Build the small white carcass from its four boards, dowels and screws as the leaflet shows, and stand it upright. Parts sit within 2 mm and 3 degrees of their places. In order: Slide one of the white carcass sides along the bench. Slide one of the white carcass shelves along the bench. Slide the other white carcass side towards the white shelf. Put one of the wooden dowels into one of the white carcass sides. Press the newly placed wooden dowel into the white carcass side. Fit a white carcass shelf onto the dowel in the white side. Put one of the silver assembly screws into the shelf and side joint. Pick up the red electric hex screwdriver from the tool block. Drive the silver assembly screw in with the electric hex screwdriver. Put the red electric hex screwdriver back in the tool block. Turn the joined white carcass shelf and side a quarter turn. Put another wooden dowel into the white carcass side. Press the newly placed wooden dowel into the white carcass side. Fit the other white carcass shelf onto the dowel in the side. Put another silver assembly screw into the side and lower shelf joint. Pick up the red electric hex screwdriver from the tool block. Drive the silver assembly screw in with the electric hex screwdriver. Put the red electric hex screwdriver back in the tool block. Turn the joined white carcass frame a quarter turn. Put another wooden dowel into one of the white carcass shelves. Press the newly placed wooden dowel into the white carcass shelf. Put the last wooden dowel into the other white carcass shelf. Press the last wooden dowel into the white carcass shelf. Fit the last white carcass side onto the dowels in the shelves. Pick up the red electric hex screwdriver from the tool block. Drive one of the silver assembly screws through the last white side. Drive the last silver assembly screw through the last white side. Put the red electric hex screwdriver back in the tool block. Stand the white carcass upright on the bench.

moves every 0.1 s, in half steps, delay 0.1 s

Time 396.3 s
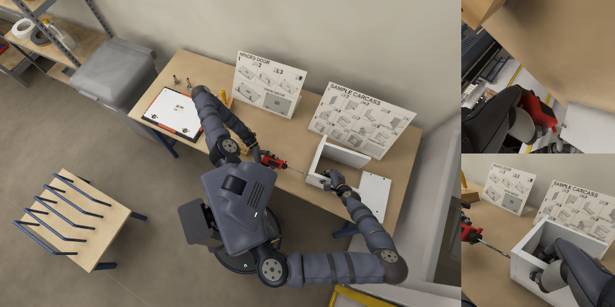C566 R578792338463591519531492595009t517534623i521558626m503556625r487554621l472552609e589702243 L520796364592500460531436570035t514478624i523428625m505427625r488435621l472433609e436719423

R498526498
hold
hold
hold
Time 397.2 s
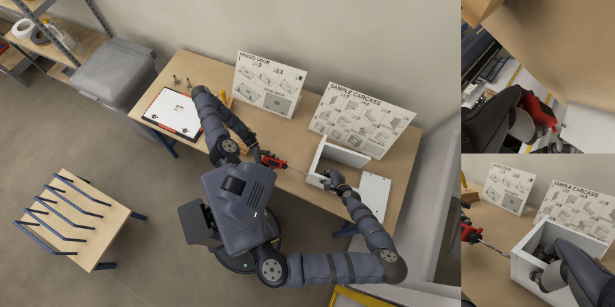C566 R578792338463591519531493595009t517533624i521558625m503556625r487554621l472552609e589703243 L521796364592501460531436570035t515478624i521428625m505427625r488435621l472433609e436719423

hold
hold
Lt498454479m500515495
L515498495
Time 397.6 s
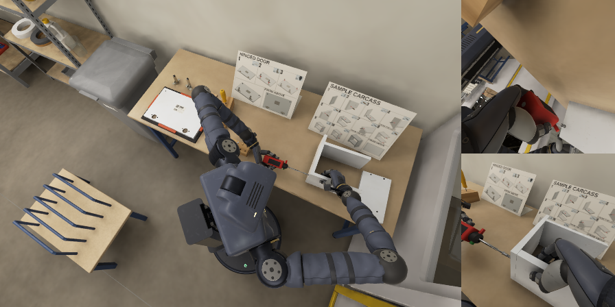C566 R578792338463591519531493595009t517533624i521558625m503556625r487554621l472552609e589703243 L521796364592501460531436571034t523478624i522428626m505430624r488435621l472433609e437719423

hold
Lt495454479
hold
L515498495
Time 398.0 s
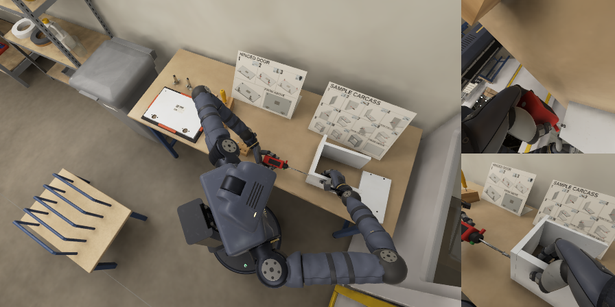C566 R578792338463591519531493595009t517533624i521558625m503556625r487554621l472552609e589703243 L521796364592501460531437571034t522478624i522428625m505430624r488435621l472433609e437719423

hold
hold
Lt495454479
hold
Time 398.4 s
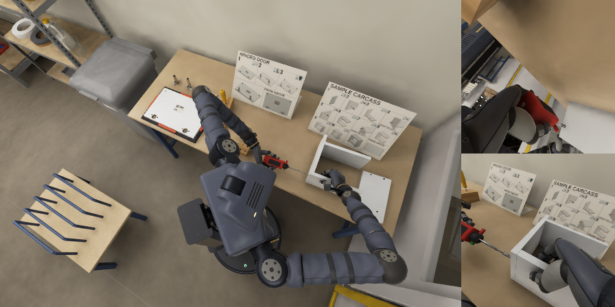C566 R578792338463591519531493595009t517533624i521558625m503556625r487554621l472552609e589703243 L522796364592501460531437571035t521478624i522428626m504430624r488435621l472433609e437720423

hold
hold
hold
hold
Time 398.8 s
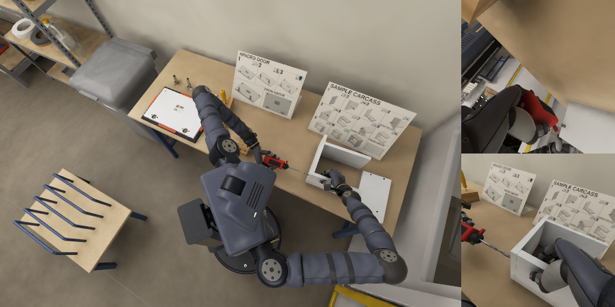C566 R578792338463591519531493595009t517533624i521558625m503556625r487554621l472552609e589703243 L522796364592501460531437571035t519478624i522428626m504429624r488435621l472433609e437720423

L513498497
L515498497t496454479
L517498496
hold
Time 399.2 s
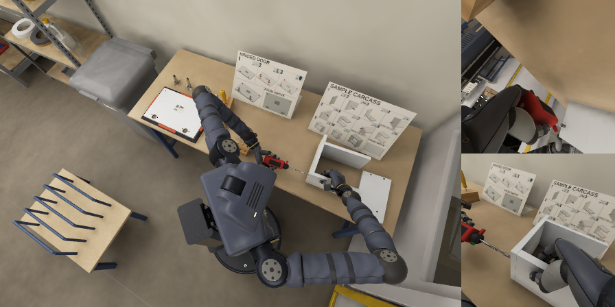C566 R578792338463591519531493595009t516533624i521558625m503556625r487554621l472552609e589703243 L522796364592501460531437571035t518478624i522428626m504429625r488435621l472433609e438720423

L518498494
hold
L518498494
R497526497 L520498494t496454479
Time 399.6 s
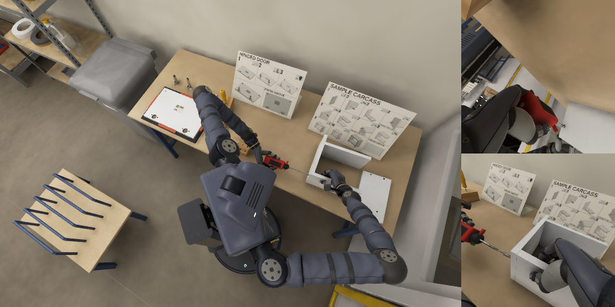C566 R578792338463591519531493595009t516533624i521558625m503556625r487554621l472552609e589703243 L523796363592501460531437571035t518478624i522428626m504429625r488435621l472433609e438720423

hold
hold
L518498494
L518498494
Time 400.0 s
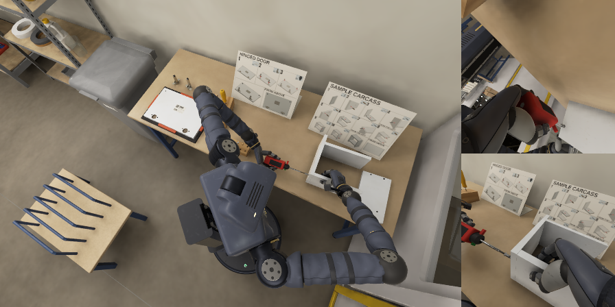C566 R578792338463591519531493595009t516533624i521558625m503556625r487554621l472552609e589703243 L523796363592501460531437571035t518478624i522428626m504429625r488435621l472433609e438720423

L520498494t495454479m501516495
hold
hold
hold
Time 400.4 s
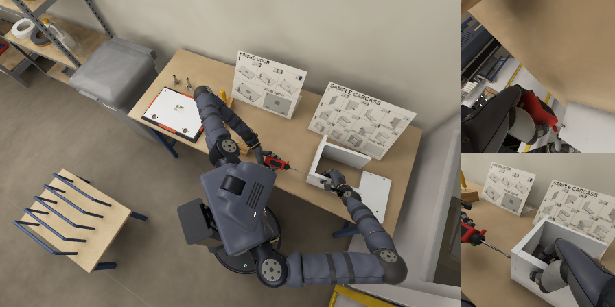C566 R579792338463591519531493595009t516533624i521558625m503556625r487554621l472552609e589703243 L523796363592501460531437571035t517478624i522428626m505428625r488435621l472433609e439721424

hold
hold
hold
hold
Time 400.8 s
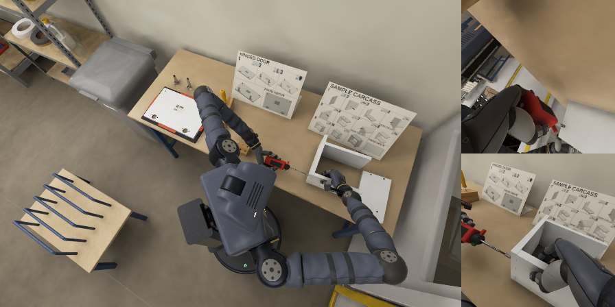C566 R579792338463591519531493595009t516533624i521558625m503556625r487554621l472552609e589703243 L524796363592501460531437571035t517478624i522428626m505428625r488435621l472433609e439721424

R496526501
R498526502
R498526502
hold
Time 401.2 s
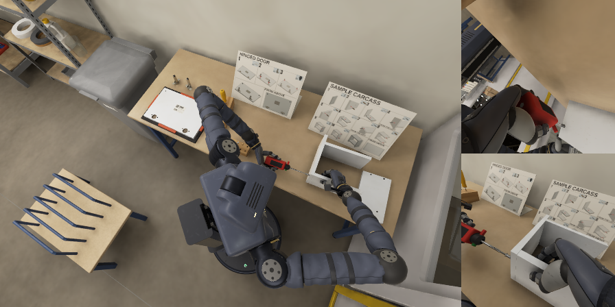C566 R579792338463591519531493595009t516533624i521558625m503556625r487554621l472552609e589703243 L524796363592501460532437571035t517478624i522427626m505428625r488435621l472433609e439721424

L513498499
hold
L510500500
hold
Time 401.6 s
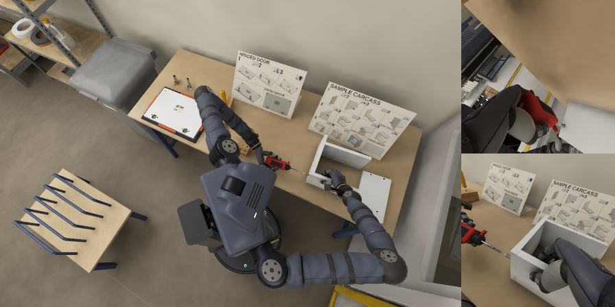C566 R579792338463591519531493595009t516533624i521558625m503556625r487554621l472552609e589703243 L524795362592500460532438571035t517478624i522427626m505428625r488435621l472433609e439721424

R497526503
hold
hold
R496526501
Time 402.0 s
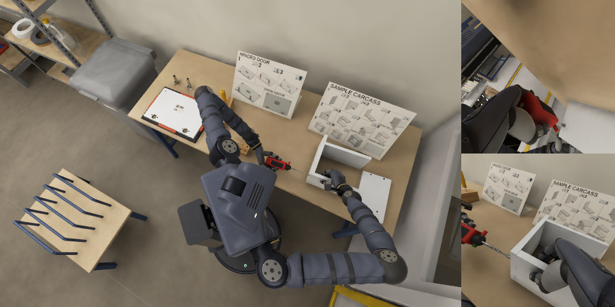C566 R579792338462591519531493595009t516533624i521557625m503555625r487553621l472552609e589703243 L525795362592500460532438571035t518478624i522427626m505428625r488435621l472433609e440721424

hold
hold
R497526503
hold
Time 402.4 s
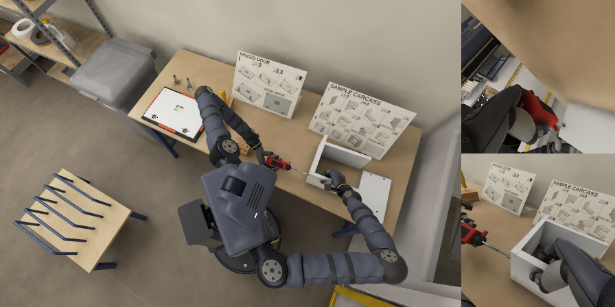C566 R579792338462591519531493595009t516533624i521557625m503555625r487553621l472552609e589702243 L525795362592500460532438571035t518478624i522427626m505428625r488435621l472433609e440721424

R497526503
L505502503506500499500
hold
hold
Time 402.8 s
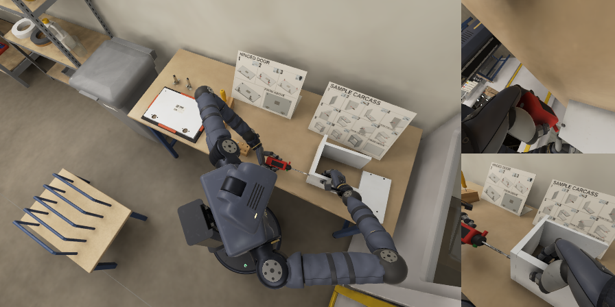C566 R579792338462591519531493595009t516532624i521557625m503555625r487553621l472552609e589703244 L525795362592501460532437571035t518478624i522427626m505428625r488435621l472433609e440721424

hold
L506502501t493454479i498532488m501515495
L513502499
L515500495
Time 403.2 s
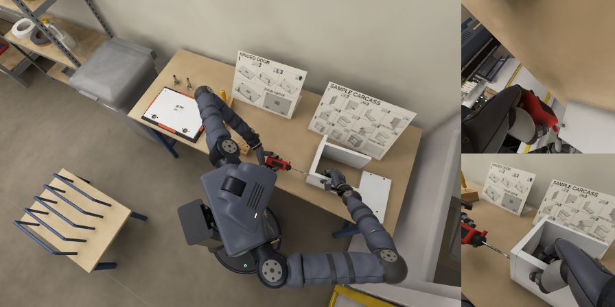C566 R579792338462591519531493595009t516532624i521557625m503555625r487553621l472552609e589703244 L525795362592501460532436570035t516478624i522427626m505428625r488435621l472433609e440721424

L517498496t498456480i498531488m500517494
L520500494
L522500495
hold
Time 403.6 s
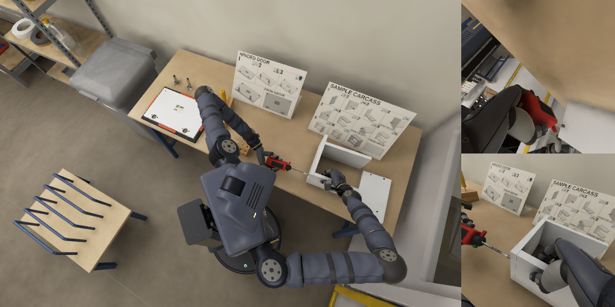C566 R579792339463591519531493595009t516532624i520557625m503555625r487553621l472552609e589703244 L526796362592501460531437571035t515477624i523427626m506427625r488435621l472433609e440721424

L520498494t506453478i497530490m499517495
L520498492
L521498490
L522500493
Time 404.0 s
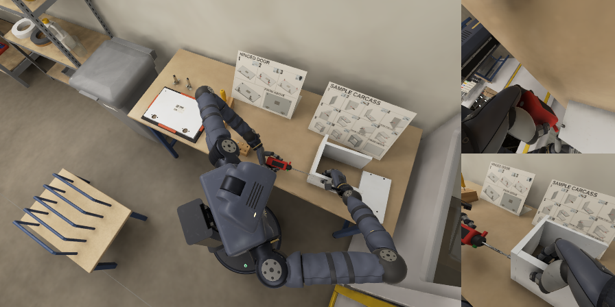C566 R579792339463591519531493595009t516533624i520557625m503555625r487553621l472552609e589703244 L526796362592501460531437571034t523477624i520426626m504429625r488435621l472433609e440722424

Lt492455479m500511497
R491526502 L524500495
hold
hold
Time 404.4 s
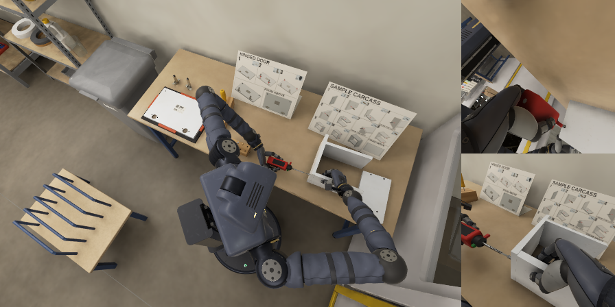C566 R580792339463591519531493595009t515532624i520557625m503555625r487553621l472552609e589703243 L527795361591501460532437571029t534475623i517427625m503434624r488435621l472433609e441722424

L522500495
L520500494505500497500
L522500495
L522500493
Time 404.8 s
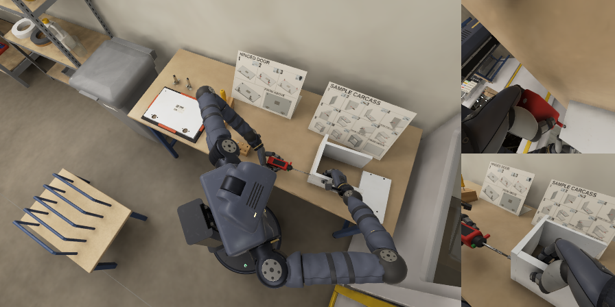C566 R580792339463591519531493595009t515532624i520557625m503555625r487553621l472552609e589703243 L527796361592501460532437571029t535475623i517427625m503435624r488435621l472433609e441722424

L522498493
hold
L524500495
hold
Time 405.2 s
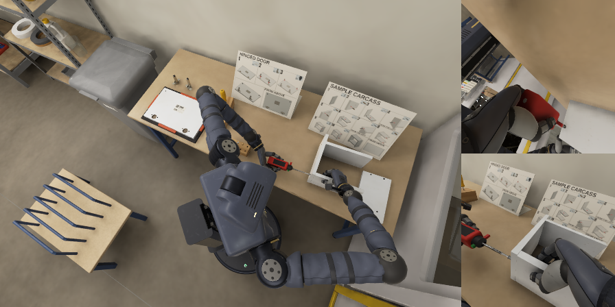C566 R580792339463591519531493595009t515532624i520557625m503555625r487554621l472552609e589703243 L527796361592501460532437571029t535475623i517427625m503435624r488435621l472433609e442722424

L524498493
hold
hold
hold
L522498495
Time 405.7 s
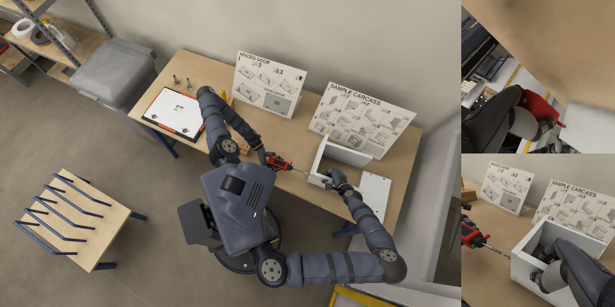C566 R580792339463591519532493595009t515532624i520557625m503555625r487554621l472552609e589703243 L527796361592501460531437571029t535475623i517427625m503435624r488435621l472433609e442722424

hold
hold
L522498493
hold
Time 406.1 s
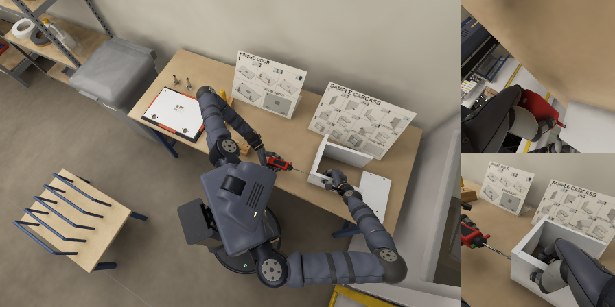C566 R580792339463591519532493595009t515532624i520557625m503555625r487554621l472552609e589703243 L527796361592501460532437571029t535475622i517427625m503435624r488435621l472433609e442722424

hold
hold
L522498493
hold
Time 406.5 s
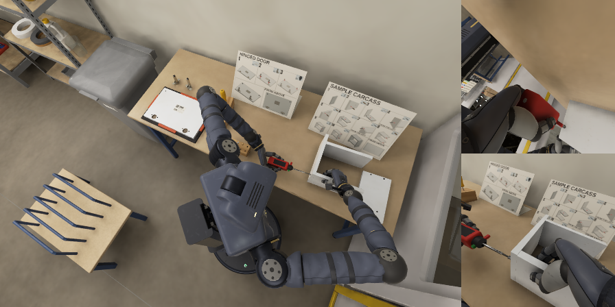C566 R580792339463591519532493595009t515532624i520557625m503555625r487554621l472552609e589703243 L527796361592501460531437571029t535475622i517427625m503435624r488435621l472433609e442723424

hold
hold
hold
hold
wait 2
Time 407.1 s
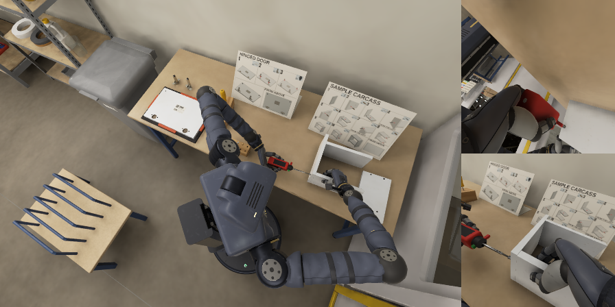C566 R580792339463591519532493595009t515532624i520557625m503555625r487554621l472552609e589703243 L528796361592501460531437571028t535475622i517427625m503435624r488435621l472433609e442723424

hold
L522498493
hold
hold
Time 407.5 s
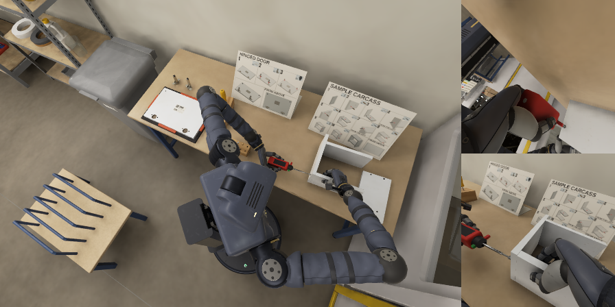C566 R580792339464591519532493595009t515532624i520557625m503555625r487554621l472552609e589703243 L528796361592501460532437571028t536475622i517427625m503436624r488435621l472433609e442723424

hold
hold
L522498493
hold
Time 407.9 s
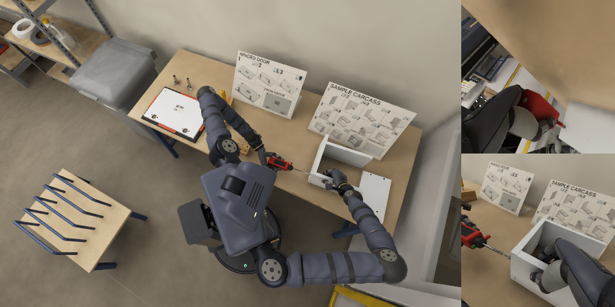C566 R580792339463591519532493595009t515532624i520557625m503555625r487554621l472552609e589703243 L528796361592501460531437571028t536474622i517427625m503436624r488435621l472433609e442723424

hold
hold
L522496493
hold
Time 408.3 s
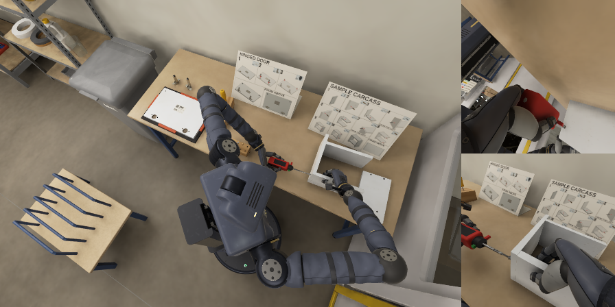C566 R580792339464591519532493595009t515532624i520557625m503555625r487554621l472552609e589703243 L528796361592501460532437571027t537474622i517427625m503436623r488435621l472433609e442723425

hold
L522498493
hold
hold
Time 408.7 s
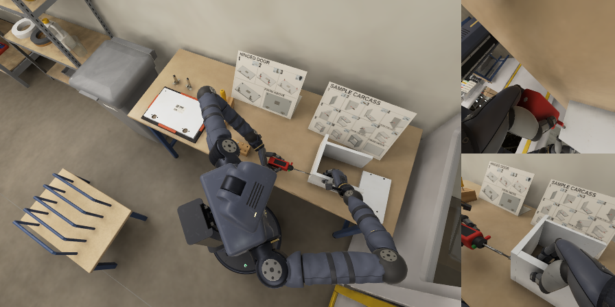C566 R580792339464591519532493595009t515532624i520557625m503555625r487554621l472552609e589703243 L528796361592501460532437571027t538474622i517427625m503436623r488435621l472433609e442723425

hold
hold
hold
hold
hold
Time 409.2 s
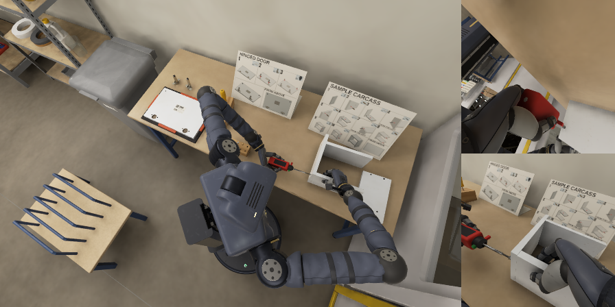C566 R580792339464591519532493595009t515532624i520557625m503555625r487554621l472552609e589703243 L528796361592501460531437571027t538474622i517427625m503436623r488435621l472433609e442723425

L524496493
L526496493
hold
hold
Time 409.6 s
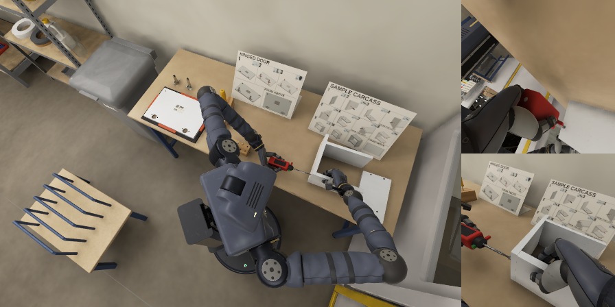C566 R581792339464591519532493595009t515532624i520557625m503555625r487554621l472552609e589703243 L528796361592501460532437571027t538474622i517427625m503436623r488435621l472433609e442723425

L524498491
L524498491
hold
L524496493
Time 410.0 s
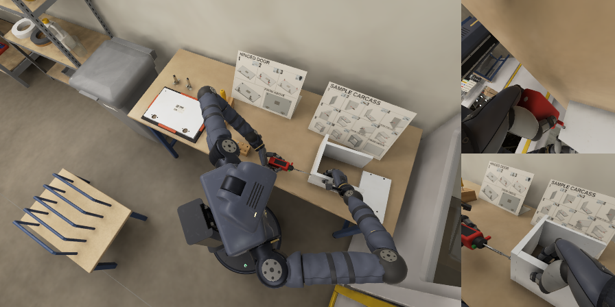C566 R581792339464591519532493595009t515532624i520557625m503555625r487554621l472552609e589703243 L528796360592501460532437571026t539474622i517427625m503437623r488435621l472433609e443723425

L524496491t485458480m501506497
hold
hold
L526498493
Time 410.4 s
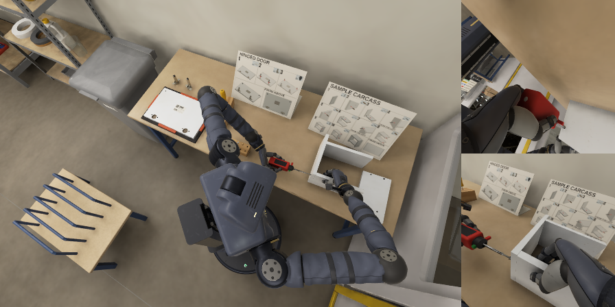C566 R581792339464591519532493595009t515532624i520557625m503556625r487554621l472552609e589703243 L529796360592502460532437571026t540473621i517427625m503437623r488435621l472433609e443723425

hold
hold
L526496491
hold
hold
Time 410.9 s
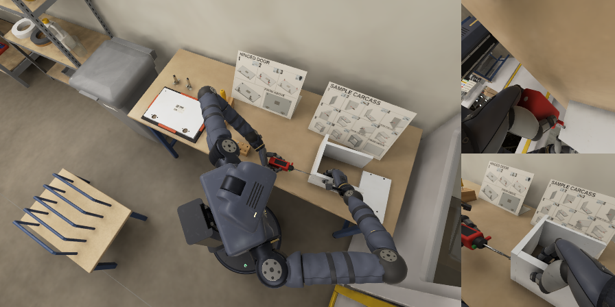C566 R581792339464591519532493595009t515532624i520557625m503555625r487554621l472552609e589703243 L529796360592501460532437571026t540473621i517427625m503437622r488435621l472433609e443723425

hold
hold
L524498493
hold
L524496491
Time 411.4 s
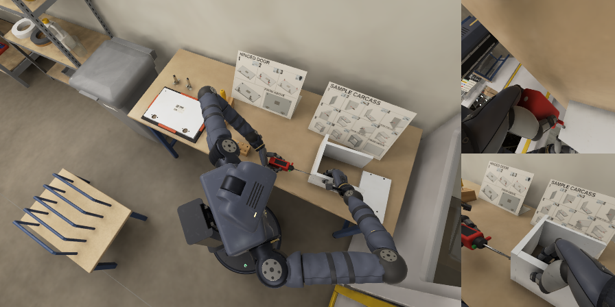C566 R581792339464591519532493595009t515532624i520557625m503555625r487554621l472552609e589703243 L529796360592501460532437571026t540473621i517427625m503437622r488435621l472433609e443723425

hold
L524498493
hold
hold
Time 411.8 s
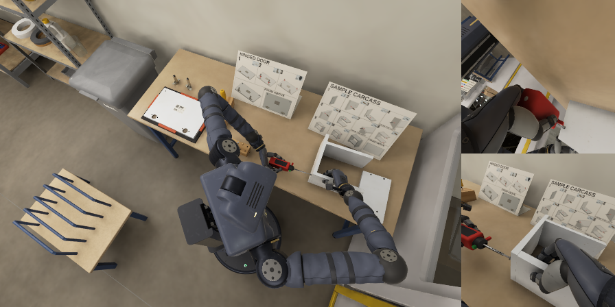C566 R581792339464591519532493595009t515532624i520557625m503556625r487554621l472552609e589703243 L529796360592502460532437571025t541473621i517428625m503437622r488435621l472433609e443723425

L524496493
hold
hold
L524498493
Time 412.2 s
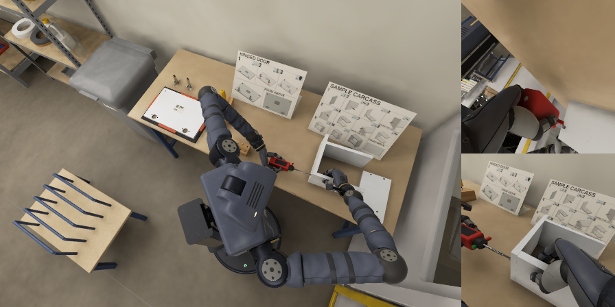C566 R581792339464591519532493595009t515532624i520557625m503556625r487554621l472552609e589703243 L529796360591502460533438571025t541473621i516428625m503438622r488435621l472433609e443723425

hold
L524496493
hold
hold
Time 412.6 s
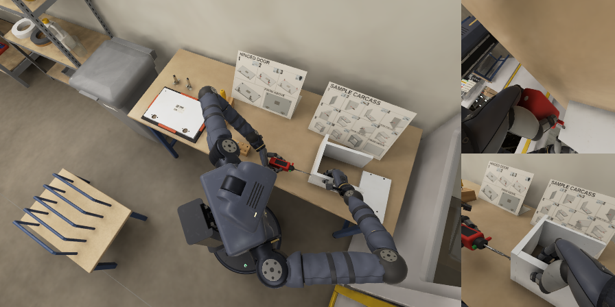C566 R581792339464591519532492595009t515533624i520557625m503556625r487554621l472552609e589703243 L529796360592502460532437571025t541473621i517428625m503438622r488435621l472433609e444724425

hold
L526496493
hold
hold
L524496493
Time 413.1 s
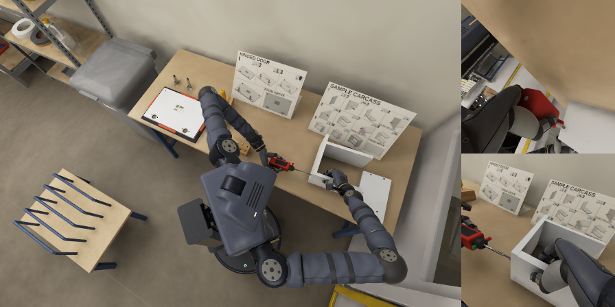C566 R581792339464591519532492594009t515533624i520557625m503556625r487554621l472552609e589703243 L529796360592502460532437571025t541473621i517428625m503438622r488435621l472433609e444724425

hold
hold
hold
L526496493
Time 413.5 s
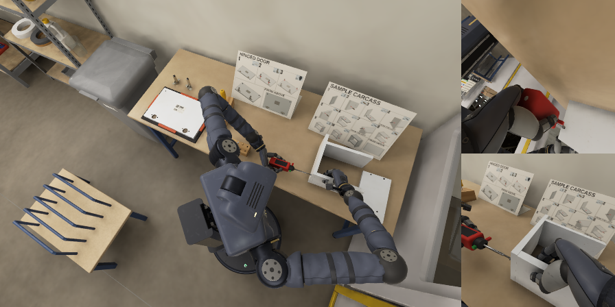C566 R581792339464591519532492594009t515533624i520557625m503556625r487554621l472552609e589703243 L529796360592502460532437571025t541473621i517428625m503438622r488435621l472433609e444724425

hold
hold
L524496493
hold
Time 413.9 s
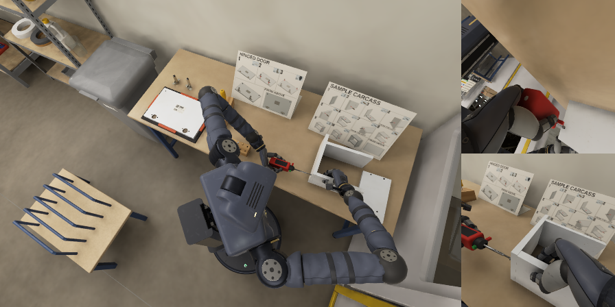C566 R581792339464591519532492594009t515533624i520557625m503556625r487554621l472552609e589703243 L530796360592502460532437571025t541473621i517428625m503438622r488435621l472433609e444724425

hold
hold
L526496493
hold
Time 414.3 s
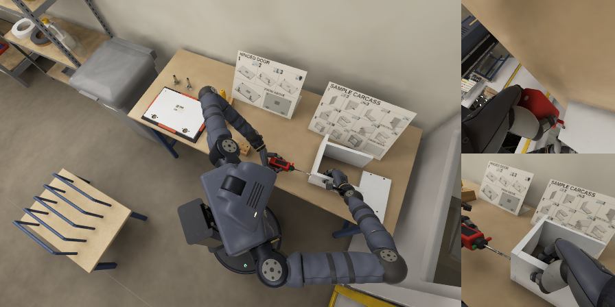C566 R581792339464591519532493594009t515532624i520557625m503556625r487554621l472552609e589703243 L530796360592502460532437571025t542473621i516428625m503438622r488435621l472433609e444724425

hold
hold
L522496495
hold
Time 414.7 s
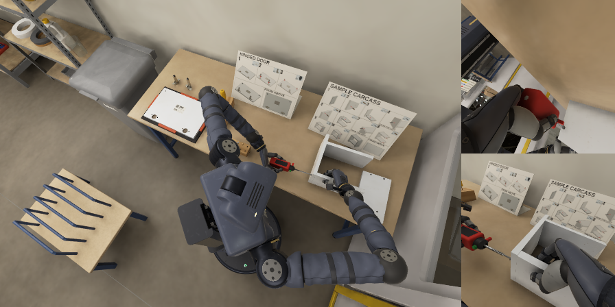C566 R581792339464591519532492594009t515533624i520557625m503556625r487554621l472552609e589703243 L530796360592502460532437571025t542473621i516428625m503438622r488435621l472433609e444724425

L524496493
hold
hold
hold
hold
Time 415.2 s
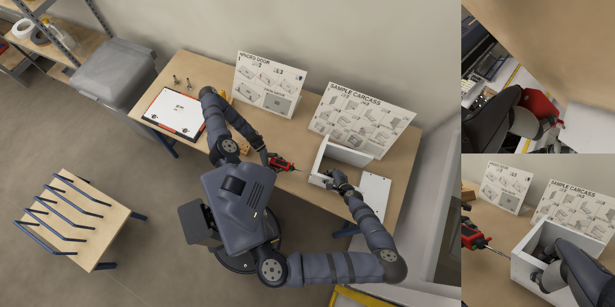C566 R581792339464591520532492594009t515533624i520557625m503556625r487554621l472552609e589702243 L530796360592502460532437571025t542473621i516428625m503438622r488435621l472433609e444724425

hold
hold
hold
hold
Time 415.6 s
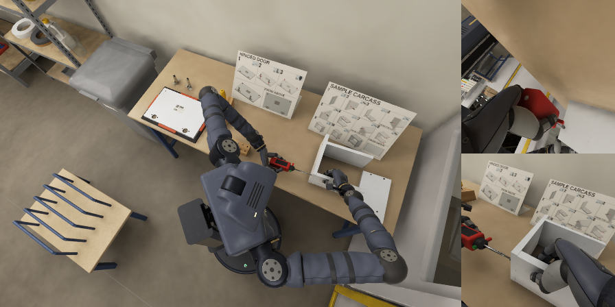C566 R581792339464591519532492594009t514532624i520557625m503556625r487554621l472553609e589702243 L530796360591502460532438571024t543473620i516428625m503438622r488435621l472433609e444724425

hold
hold
hold
hold
